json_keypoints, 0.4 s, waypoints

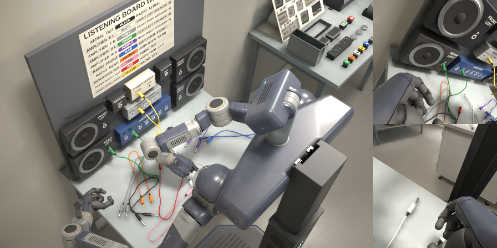R 370 23 79, 16 -40 -90, -96 -29 -5, 12, tips 17 28 107, 17 66 108, 6 43 74, -10 40 66, -21 39 59. L 433 368 193, -15 -93 -34, -96 6 26, 12, tips 18 -28 107, 17 -67 108, 6 -43 74, -10 -40 66, -22 -39 59. Base. Camera -272 718 1571, 42 -45 -79, -71 -70 2
{"right": {"points": [349.8, 71.2, 187.3, 384.9, 27.8, 79.8, 354.3, 18.5, 78.4], "thumb": [17.2, 27.9, 106.5], "index": [17.4, 66.3, 108.2], "middle": [5.7, 43.3, 73.9], "ring": [-9.8, 40.3, 65.6], "little": [-21.4, 38.8, 59.5]}, "left": {"points": [451.7, 479.0, 234.4, 417.6, 368.8, 197.4, 448.7, 366.8, 189.0], "thumb": [17.5, -27.7, 106.6], "index": [17.3, -66.6, 107.6], "middle": [6.3, -43.4, 74.2], "ring": [-9.9, -40.1, 66.1], "little": [-21.7, -38.8, 59.1]}, "base": [0.0, 0.0, 0.000]}

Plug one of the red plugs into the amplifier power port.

{"right": {"points": [345.4, 70.1, 178.1, 383.5, 29.7, 70.6, 354.3, 16.5, 69.9], "thumb": [17.2, 28.0, 106.5], "index": [17.3, 66.4, 107.6], "middle": [5.7, 43.4, 74.1], "ring": [-9.9, 40.3, 65.3], "little": [-20.7, 39.5, 59.0]}, "left": {"points": [451.6, 479.2, 234.4, 417.5, 369.0, 197.5, 448.7, 367.0, 189.0], "thumb": [17.6, -27.0, 106.7], "index": [17.0, -66.2, 107.4], "middle": [6.3, -43.4, 74.8], "ring": [-9.9, -40.2, 66.2], "little": [-21.2, -39.0, 58.8]}}
